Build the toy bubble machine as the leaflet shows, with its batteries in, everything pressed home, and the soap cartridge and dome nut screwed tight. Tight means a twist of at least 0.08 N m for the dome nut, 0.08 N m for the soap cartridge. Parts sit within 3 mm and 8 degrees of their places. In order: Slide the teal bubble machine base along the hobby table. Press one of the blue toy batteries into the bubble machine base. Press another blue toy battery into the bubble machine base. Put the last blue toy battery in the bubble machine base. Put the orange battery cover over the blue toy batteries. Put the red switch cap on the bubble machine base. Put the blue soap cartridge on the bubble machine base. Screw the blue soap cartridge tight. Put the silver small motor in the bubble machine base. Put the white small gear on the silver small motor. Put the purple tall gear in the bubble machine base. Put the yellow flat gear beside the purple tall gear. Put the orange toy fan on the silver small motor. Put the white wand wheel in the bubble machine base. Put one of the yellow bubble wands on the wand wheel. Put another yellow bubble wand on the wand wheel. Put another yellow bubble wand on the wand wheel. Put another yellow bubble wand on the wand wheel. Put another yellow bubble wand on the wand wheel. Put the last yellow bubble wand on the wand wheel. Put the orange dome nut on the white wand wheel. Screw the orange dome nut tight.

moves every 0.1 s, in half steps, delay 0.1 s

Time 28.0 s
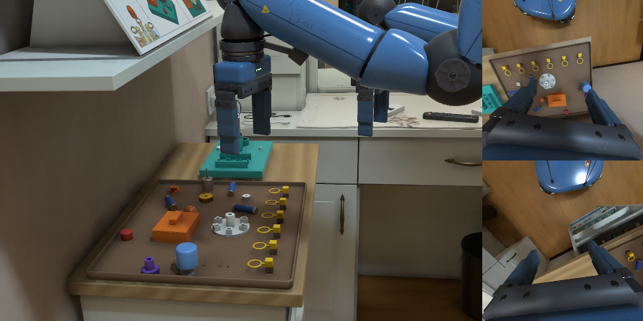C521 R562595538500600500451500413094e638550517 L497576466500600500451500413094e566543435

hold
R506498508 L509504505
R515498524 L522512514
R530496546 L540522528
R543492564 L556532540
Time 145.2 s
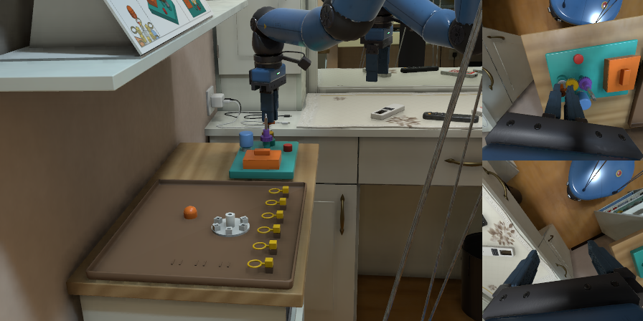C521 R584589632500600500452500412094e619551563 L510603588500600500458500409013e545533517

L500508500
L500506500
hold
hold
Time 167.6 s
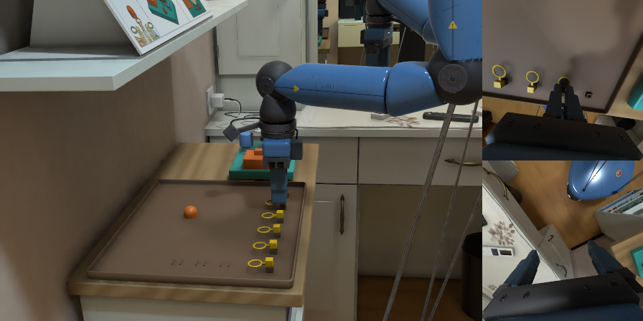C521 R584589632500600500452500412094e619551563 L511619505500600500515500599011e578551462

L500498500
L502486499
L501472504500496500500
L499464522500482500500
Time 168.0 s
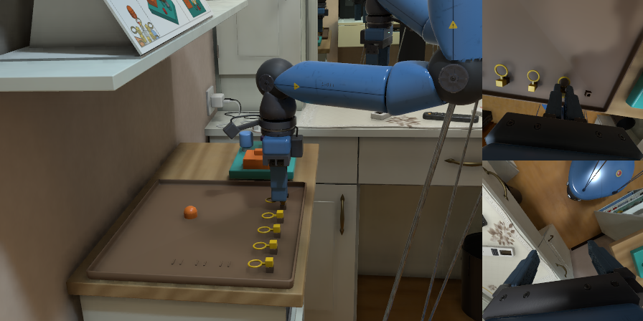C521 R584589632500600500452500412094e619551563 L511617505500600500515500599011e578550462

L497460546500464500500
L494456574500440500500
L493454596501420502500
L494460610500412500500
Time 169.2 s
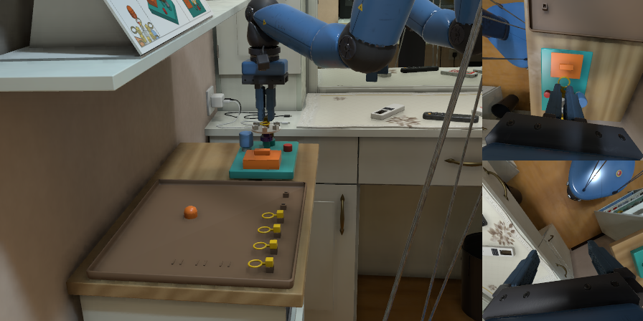C521 R584589632500600500452500412094e619551563 L507594566500600497402501518011e549543500

L498510513501490502500
hold
L500502500
hold
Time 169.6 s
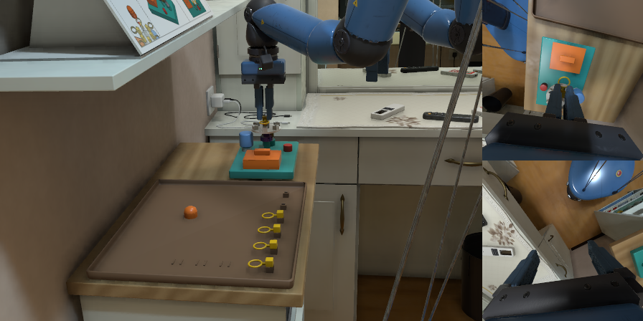C521 R584589632500600500452500412094e619551563 L507596568499600497401500514011e548543501

hold
hold
hold
hold
L498504501500498500500
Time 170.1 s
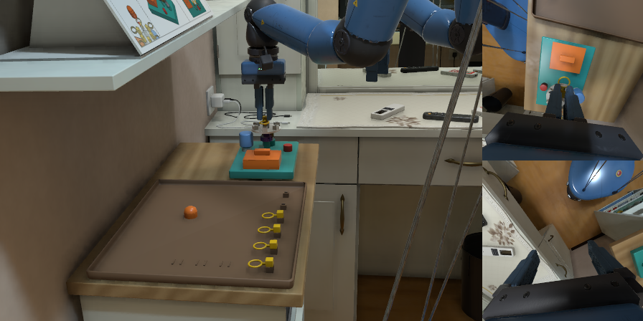C521 R584589632500600500452500412094e619551563 L507596568499600497401500514011e548543501

L496510501
L496512501500498500500
L500514500
L500514500
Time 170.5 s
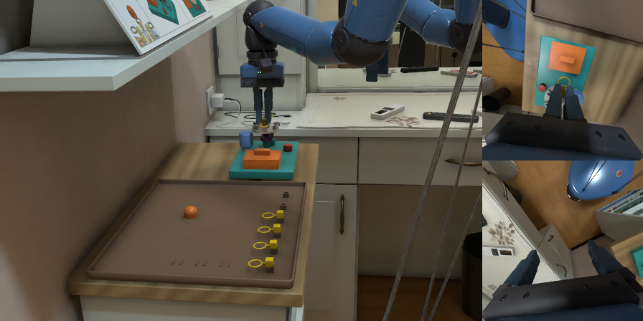C521 R584589632500600500452500412094e619551563 L506598568499600497401500513011e548542502

L500514500
L500508500
hold
hold
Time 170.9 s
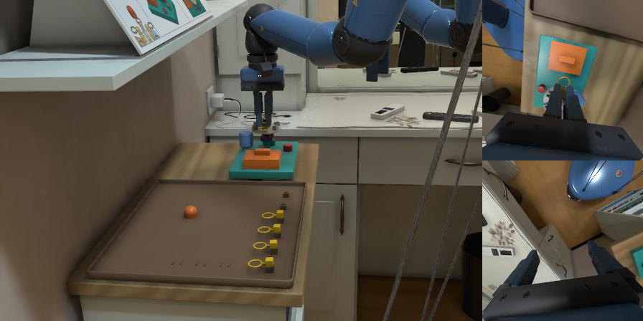C521 R584589632500600500452500412094e619551563 L506600568499600497401500513011e548542502

hold
L500502500
L500498500500500500514
L500496500500500500504
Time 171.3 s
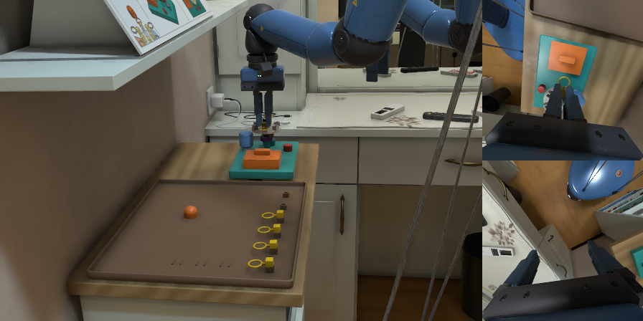C521 R584589632500600500452500412094e619551563 L506600568499600497401500513011e548542502

hold
hold
hold
L500500500
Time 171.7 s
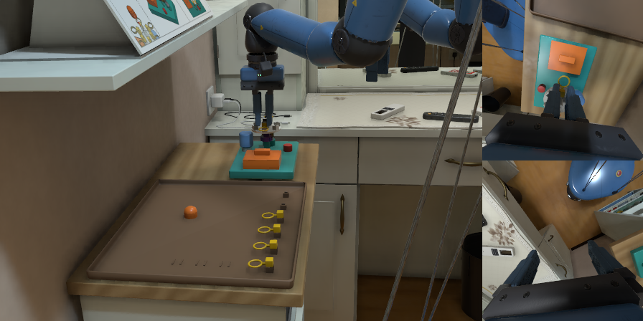C521 R584589632500600500452500412094e619551563 L506599568499600497401500513015e548542502

L500498500
L499490498
L500482494500504500512
L499484479500512500500
L499490462502520499500
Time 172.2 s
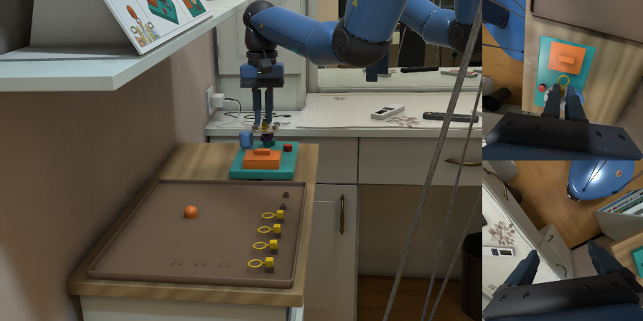C521 R584589632500600500452500412094e619551563 L506597568499600497401500514015e548543501

L500498434502534499500
L500504409500548500500
L501508394500556500500
L502512385499560498500
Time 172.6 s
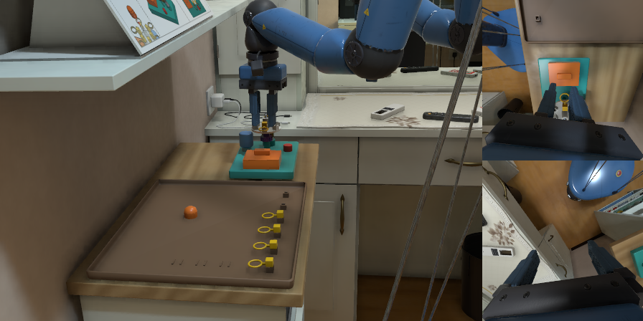C521 R584589632500600500452500412094e619551563 L506596554499600498408500538027e552547490

L507516381499562498500
L512518382500564500500
L511520386500566500500
L510524390500568500500
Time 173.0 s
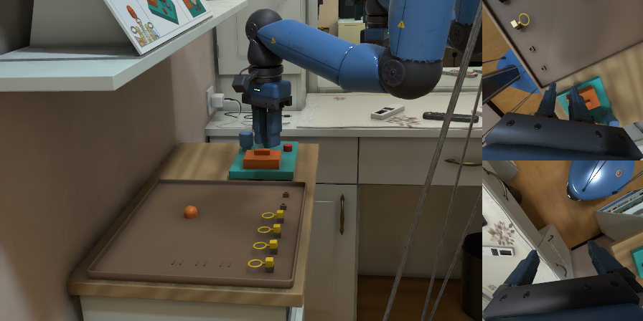C521 R584589632500600500452500412094e619551563 L508600525499600500440500580027e567551469

L510532390500570500500
L508538391500570500500
L504544403500566500500
L500548422498556501500
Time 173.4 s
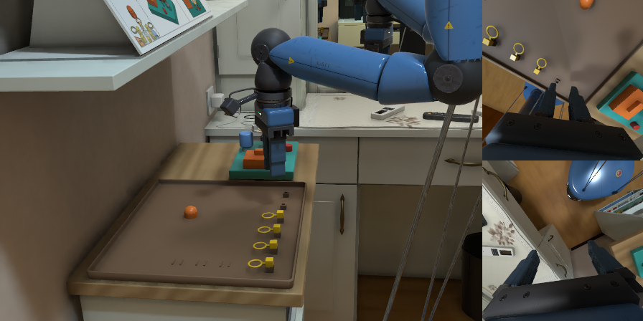C521 R584589632500600500452500412094e619551563 L509606504500600501482499598027e578551462

L498542446498540501500
L498530469498526501500
L497516486
hold
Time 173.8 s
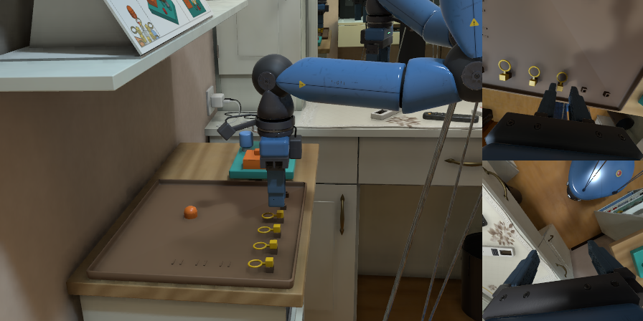C521 R584589632500600500452500412094e619551563 L510615491500600500515500599027e584550462

L500500500500500500500
hold
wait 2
L500508500
L498516501
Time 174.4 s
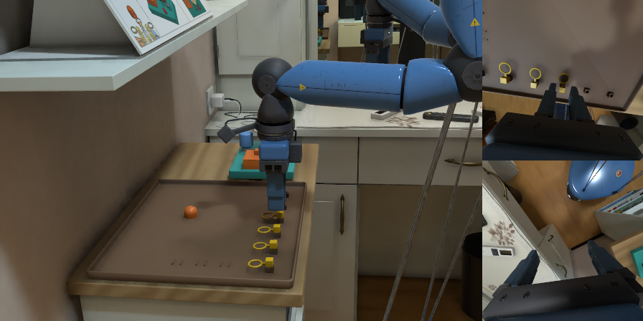C521 R584589632500600500452500412094e619551563 L509615491500600500515500599027e584550462

L500520500
L500518500500500500473
L502510499
hold
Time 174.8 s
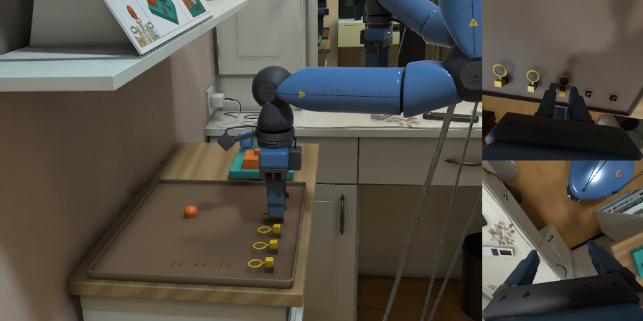C521 R584589632500600500452500412094e619551563 L509620491500600500515500599027e583550463

hold
hold
hold
L500498500
L500486500
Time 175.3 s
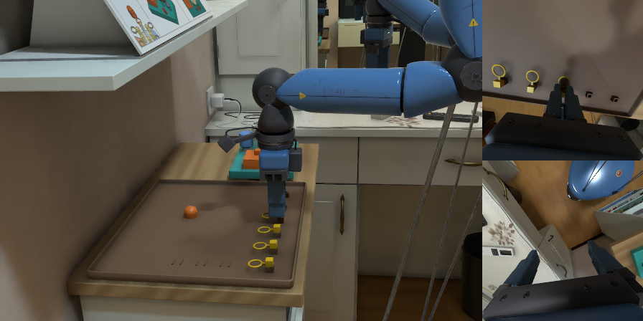C521 R584589632500600500452500412094e619551563 L509620491500600500515500599011e583550463

L499474503500496500500
L500468517500480500500
L500466536500460500500
L502462559500438500500
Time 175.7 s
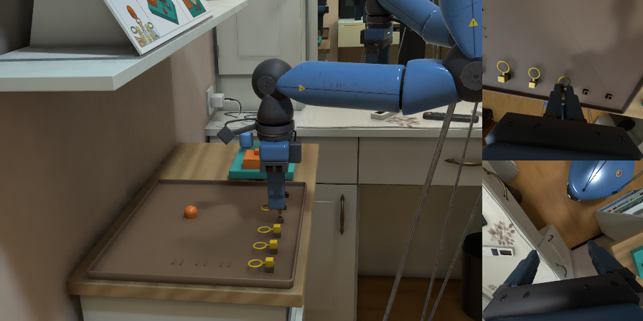C521 R584589632500600500452500412094e619551563 L509614493500600500504500600011e582550462

L501456576500420500500
L499456583500412500500
L501458587500410500500
L505460592500410500500
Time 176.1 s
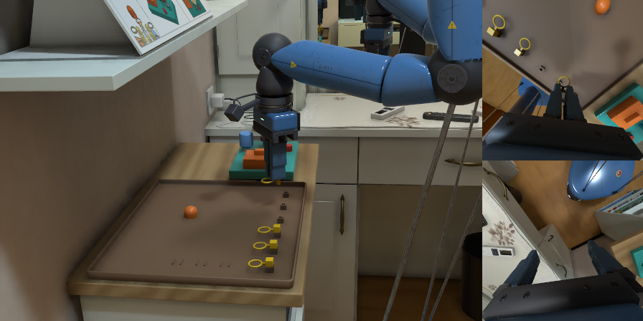C521 R584589632500600500452500412094e619551563 L510605510499600499447500585011e573551464

L507460597500410500500
L508462601500410500500
L508466603499408498500
L509472605499404498500
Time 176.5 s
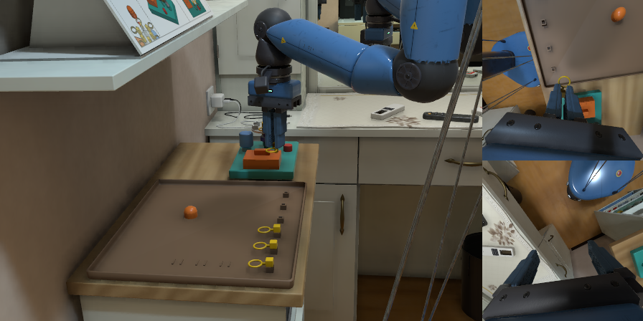C521 R584589632500600500452500412094e619551563 L511596531499600498405500532011e562551475

L509480611500402500500
L509488611500402500500
L508492607502404499500
L506496595502412499500
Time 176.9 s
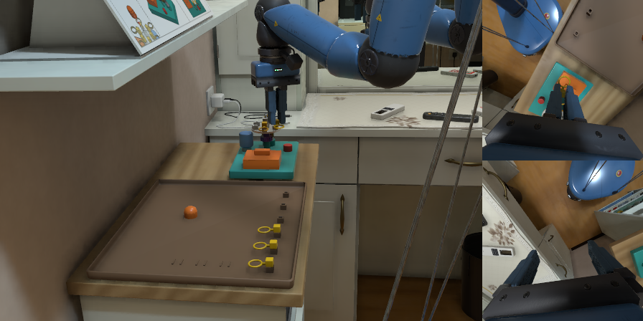C521 R584589632500600500452500412094e619551563 L513593555501600497408500460011e554547492

L506502576500428500500
L504510554500450500500
L502516529502472499500
L500516513502488499500
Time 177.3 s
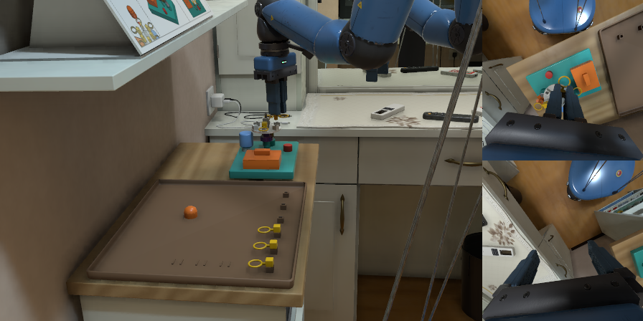C521 R584589632500600500452500412094e619551563 L514593570502600497435499424011e550543501

L499508503502496499500
L500500500
hold
hold
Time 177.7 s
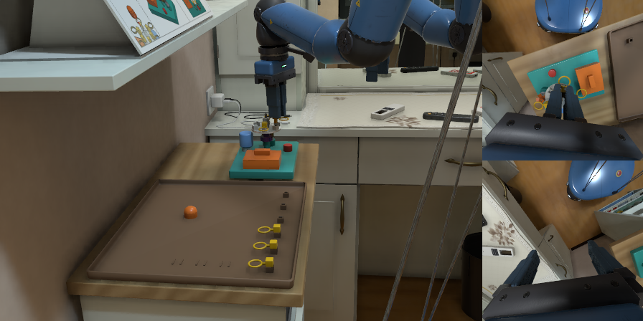C521 R584589632500600500452500412094e619551563 L514595571503600499439501421011e550543502

hold
hold
hold
L498506501500502500500
L498512501
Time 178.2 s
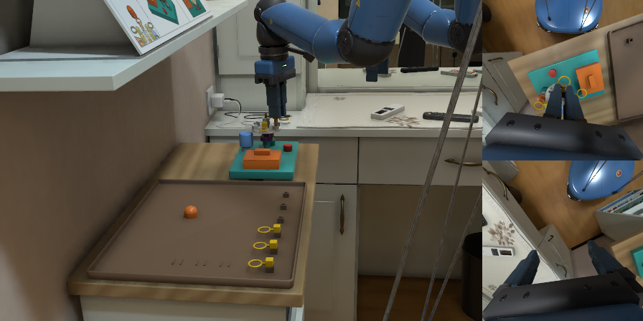C521 R584589632500600500452500412094e619551563 L514596571503600498439501421011e550543502

L498514501
L500516500
L500516500
L500516500
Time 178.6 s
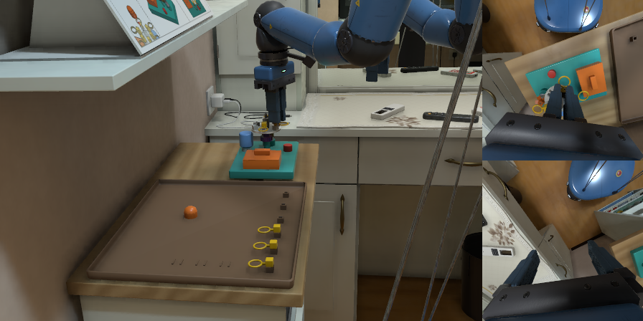C521 R584589632500600500452500412094e619551563 L514599572503600498438501421011e550543502

hold
hold
hold
hold
L500502500
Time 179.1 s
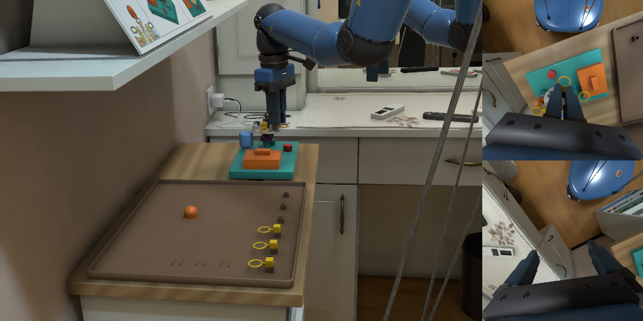C521 R584589632500600500452500412094e619551563 L514600572503600499438501421011e550543502

L500500500498502501514
L500500500500502500504
L500500500500500500500
hold
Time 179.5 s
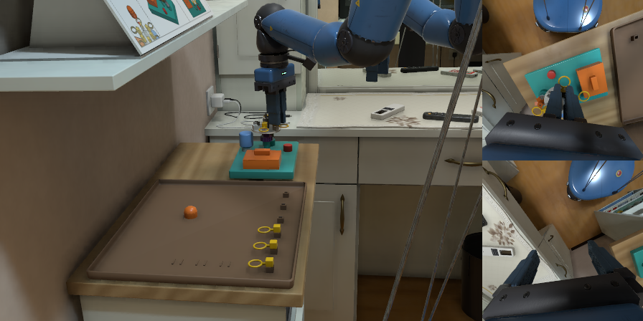C521 R584589632500600500452500412094e619551563 L514600572503600498438500422011e550543502

hold
hold
L500496500
L499486498
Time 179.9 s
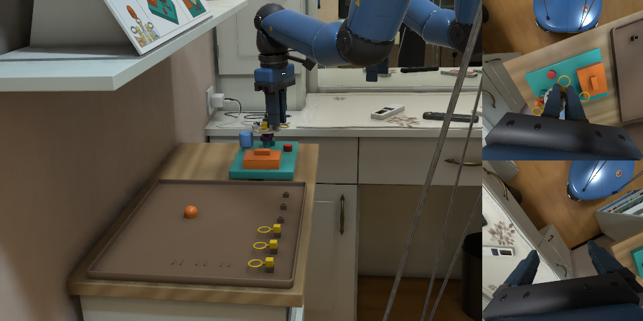C521 R584589632500600500452500412094e619551563 L514600572503600498438500422015e550543502

L502478493500498500512
L500482477502496499500
L497488456503492501500
L495496425501486504500
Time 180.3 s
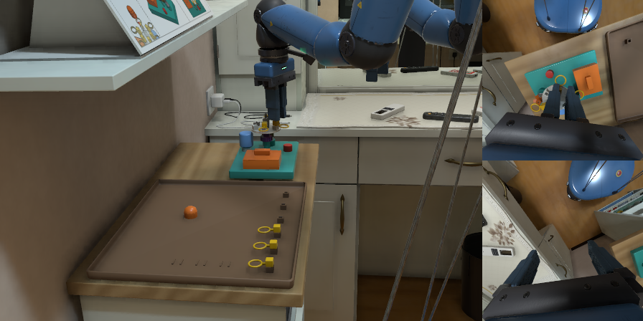C521 R584589632500600500452500412094e619551563 L513596567502600499441501420016e551545498

L495502400502484506500
L495512387504482505500
L491518384504482505500
L490518381502482506500
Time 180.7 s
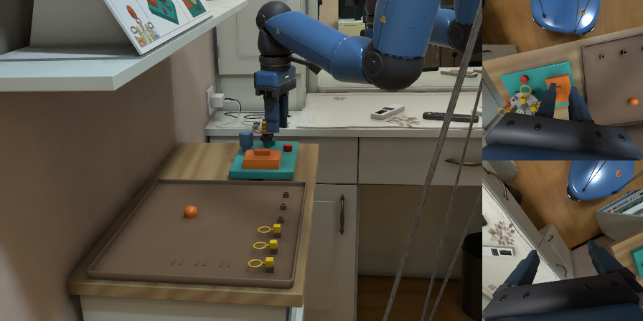C521 R584589632500600500452500412094e619551563 L512598543498600502452501412027e560550479

L490518381502482506500
L488524381502482506500
L488528381500482506500
L488528381500482506500
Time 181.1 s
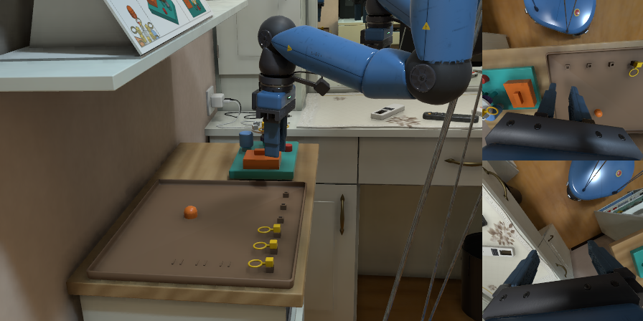C521 R584589632500600500452500412094e619551563 L510602520495600504463501407027e570551466

L488528381500482506500
L487530384500482506500
L488530388500484506500
L494530398498484507500
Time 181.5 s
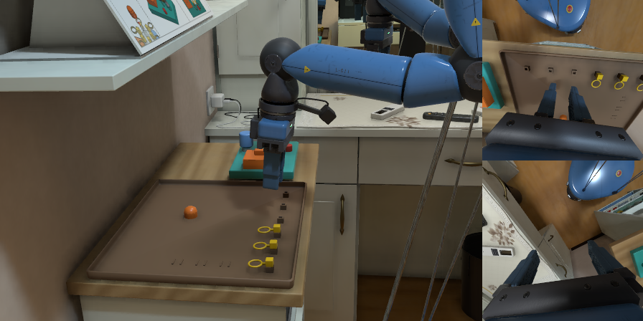C521 R584589632500600500452500412094e619551563 L507608495490599504475502403027e585549460

L497532414498486507500
L500528439499490504500
L499520462499494503500
L500512481
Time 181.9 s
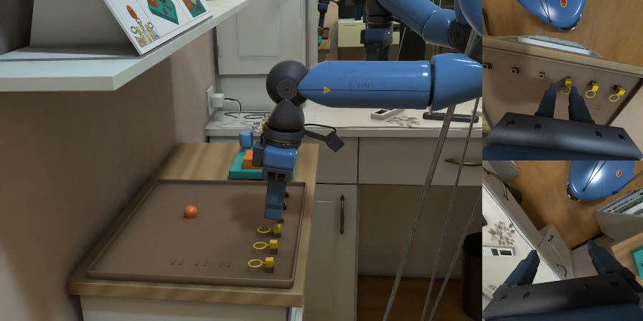C521 R584589632500600500452500412094e619551563 L507615478486599503484501401027e594547465

hold
hold
hold
hold
L497508499
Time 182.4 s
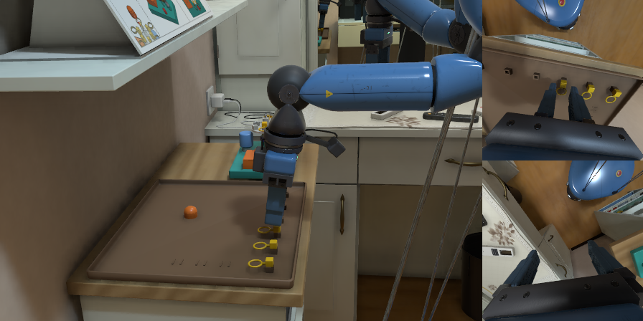C521 R584589632500600500452500412094e619551563 L507615477486599502485500401027e594547465

L497516499
L497520499
L499518498500500500473
L500512500
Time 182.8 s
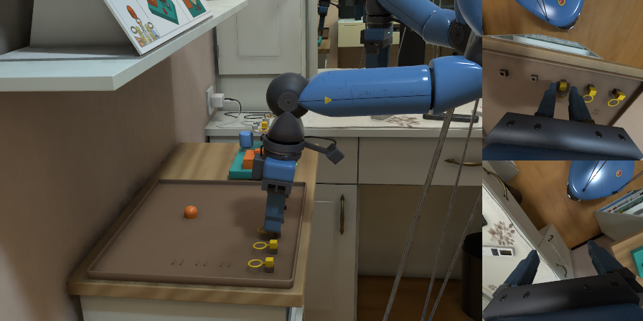C521 R584589632500600500452500412094e619551563 L506619476486599502485500401027e593548465

hold
hold
hold
hold
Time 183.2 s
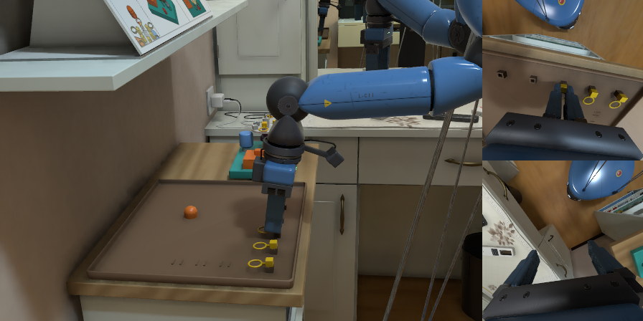C521 R584589632500600500452500412094e619551563 L506620477486599502485500401011e593548465

L502498499
L500484500
L499472504
L499470522500502500500
L498472543500506500500
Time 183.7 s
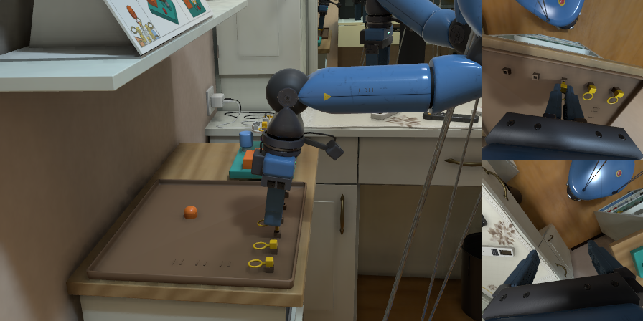C521 R584589632500600500452500412094e619551563 L506616477486599502484500401011e593548465

L497470571500510500500
L497466594500514500500
L493466608503516501500
L488464617503518501500
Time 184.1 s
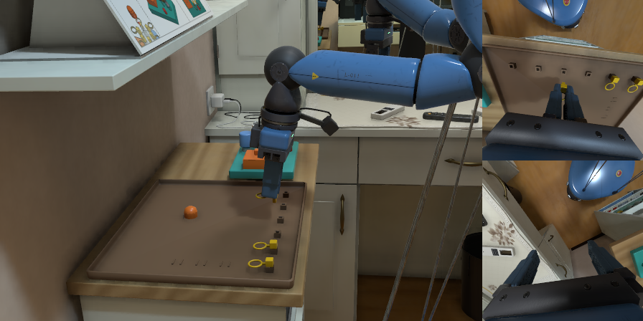C521 R584589632500600500452500412094e619551563 L506609494486599503476499403011e589549460

L487462619502520499500
L485462622502520499500
L484466624502518499500
L482468625503518501500
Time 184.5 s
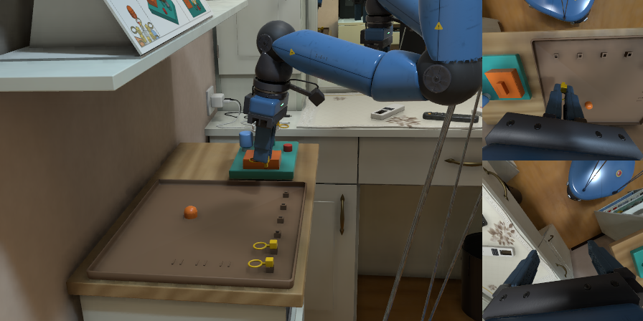C521 R584589632500600500452500412094e619551563 L503601521485599505463500407011e574551464

L484470624503518501500
L484472624502518499500
L489474625502518499500
L496476627503518501500
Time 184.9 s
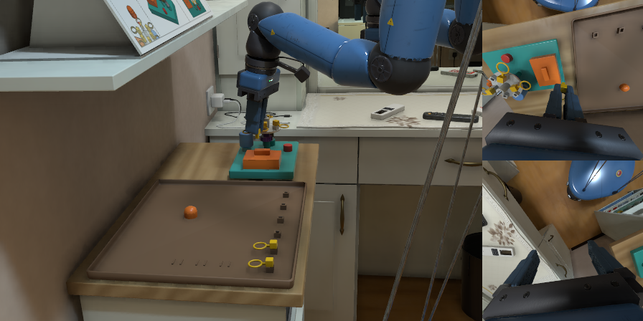C521 R584589632500600500452500412094e619551563 L499594551486599508449500414011e556549484

L501482623503518501500
L502488616502516499500
L504500596500512500500
L505510570501510502500
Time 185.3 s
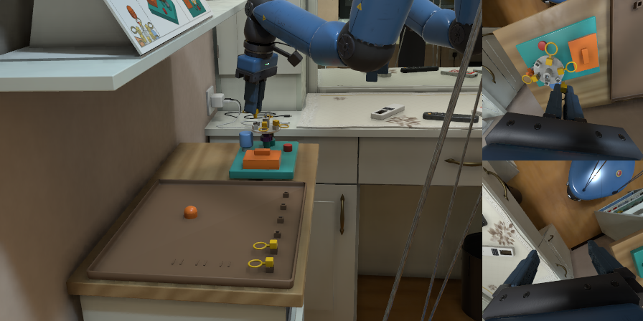C521 R584589632500600500452500412094e619551563 L500592574487599510440500420011e549544498

L505520539503506501500
L502522516
L501514502
hold
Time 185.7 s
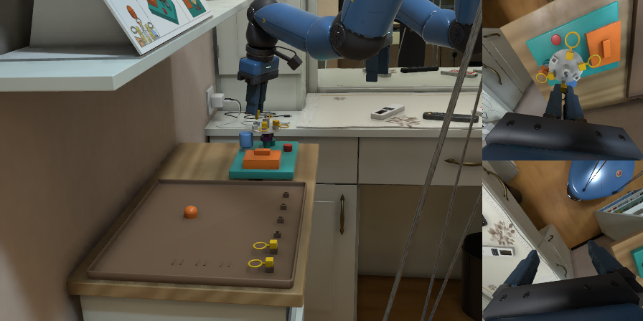C521 R584589632500600500452500412094e619551563 L500596582487598511437500422011e547541506

hold
L500500500
hold
hold
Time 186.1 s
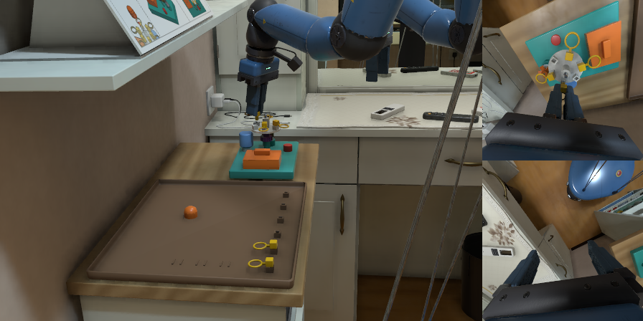C521 R584589632500600500452500412094e619551563 L500596582487598511437500422011e547541505

hold
L498504501
L499510503
L499512503
L498514501
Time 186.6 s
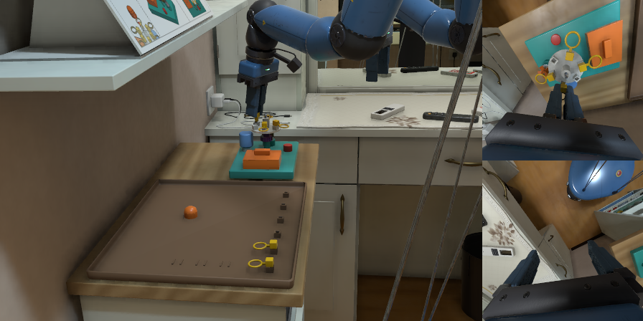C521 R584589632500600500452500412094e619551563 L500597582487598511437500422011e547540506

L500514500
L500512500
L500508500
hold
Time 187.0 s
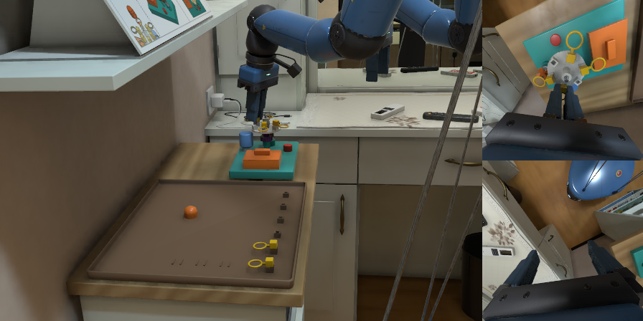C521 R584589632500600500452500412094e619551563 L500600582487598511437500422011e547540506

hold
hold
L500500500
L500498500500500500514
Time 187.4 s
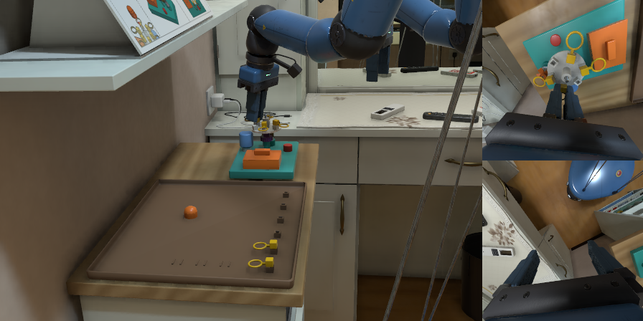C521 R584589632500600500452500412094e619551563 L500600582487598511437500422011e547540506

L500496500500500500504
hold
hold
hold
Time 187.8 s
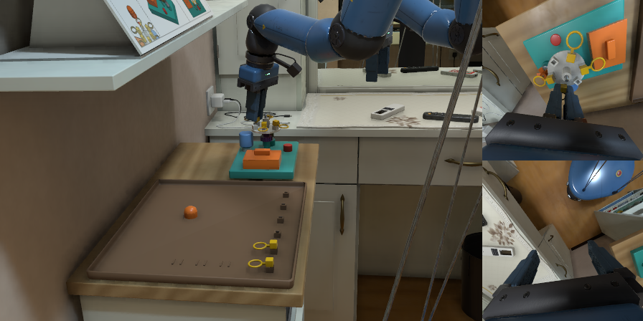C521 R584589632500600500452500412094e619551563 L500600582487598511437500422011e547540506

L500500500
hold
hold
L500496500
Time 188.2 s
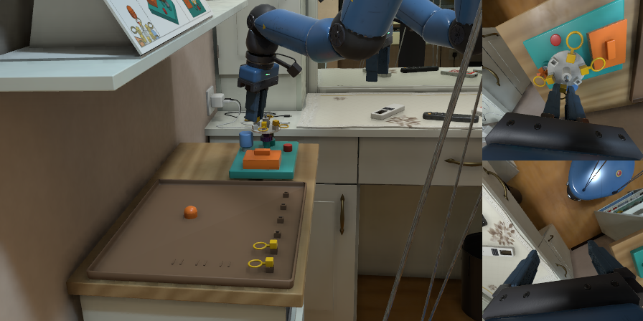C521 R584589632500600500452500412094e619551563 L500600582487598511437500422015e547540506

L499482498
L500470494500500500512
L500466477499498498500
L501470455499494498500
